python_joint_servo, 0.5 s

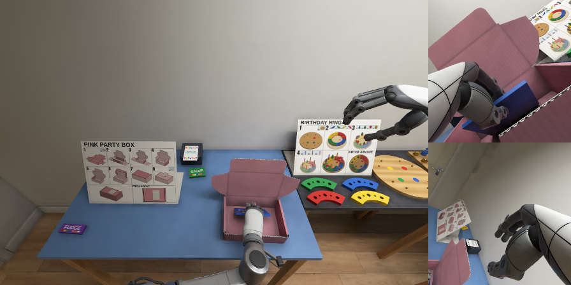R joints 94 116 -108 119 -9 36 93, 486 -353 1327, 27 39 -88, 50 72 47, 48, tips 13 19 134, 25 83 135, 7 83 135, -11 84 131. L joints 18 -1 -74 70 -65 -64 99, 507 -167 869, 62 -9 -78, -77 12 -63, 2, tips 17 -40 133, 25 -59 135, 7 -59 135, -11 -57 130. Torso joints 882. Base. Head 0 41. Camera 138 -4 1589, 75 0 -66, 0 -100 0
right.servo_j([1.638, 2.027, -1.885, 2.078, -0.154, 0.635, 1.629])
right.gripper.move(0.048)
right.move_thumb(0.013, 0.019, 0.134)
right.move_index(0.025, 0.083, 0.135)
right.move_middle(0.007, 0.083, 0.135)
right.move_ring(-0.011, 0.084, 0.131)
left.servo_j([0.311, -0.024, -1.297, 1.221, -1.128, -1.122, 1.726])
left.gripper.move(0.002)
left.move_thumb(0.017, -0.040, 0.133)
left.move_index(0.025, -0.059, 0.135)
left.move_middle(0.007, -0.059, 0.135)
left.move_ring(-0.011, -0.057, 0.130)
torso.move(0.882)
base.move(0.000, 0.000, 0.000)
head.move(-0.001, 0.720)

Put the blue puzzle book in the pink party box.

right.servo_j([1.638, 2.026, -1.885, 2.077, -0.154, 0.635, 1.628])
right.move_thumb(0.014, 0.019, 0.134)
left.servo_j([0.312, -0.027, -1.298, 1.208, -1.132, -1.119, 1.736])
left.gripper.move(0.000)
left.move_thumb(0.009, -0.063, 0.124)
left.move_index(0.022, -0.044, 0.128)
left.move_middle(0.006, -0.054, 0.132)
left.move_ring(-0.011, -0.054, 0.129)
